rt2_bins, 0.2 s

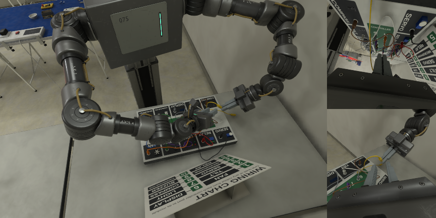R 454 170 217, -33 87 -36, 73 48 49, 27. L 435 256 168, -22 -73 -64, 96 -28 -1, 2. Base. Camera 774 -129 831, -55 15 -82, 36 93 -6

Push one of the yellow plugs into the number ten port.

0 125 139 115 135 125 129 194 128 128 128 128 128 128 255 128 128 128
